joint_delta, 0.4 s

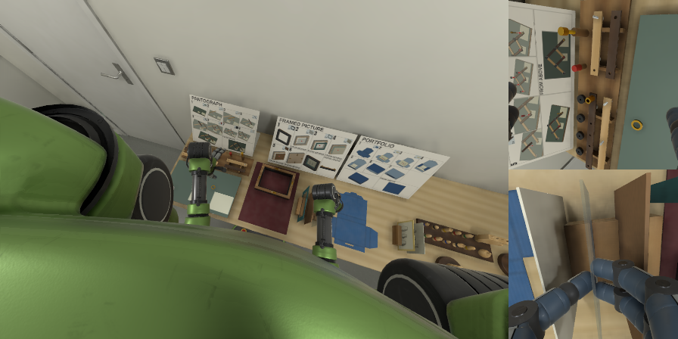R joints -9 -17 105 -39 -94 -83, 347 -248 136, 0 0 -100, -2 100 0, 0, tips 0 -7 144, 12 6 146, -12 7 146. L joints 21 -18 119 -3 -108 -22, 385 313 210, 53 -1 -85, -85 1 -53, 126, tips 0 75 145, 12 -74 147, -12 -74 147. Torso joints 818. Base. Camera 87 19 1017, 37 13 -92, 32 -95 0

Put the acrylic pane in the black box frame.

R499492584496445455500t500520488i500483491m500483491 B500500500
